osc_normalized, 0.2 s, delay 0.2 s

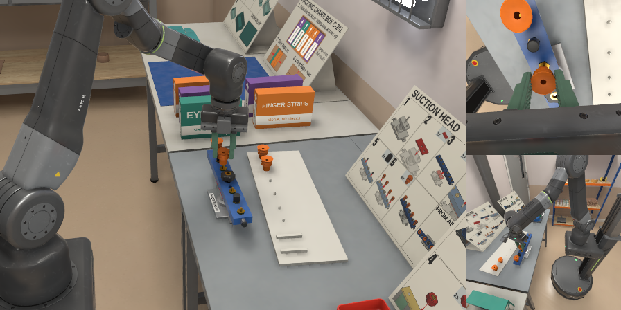R 504 250 120, 0 0 -100, 96 -28 0, 30. Base. Camera 226 -861 809, 22 83 -52, 97 -24 4

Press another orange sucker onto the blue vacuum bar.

[-0.002, 0.001, -0.016, 0.000, 0.000, 0.000, 0.97, 0.000, 0.000, 0.000]
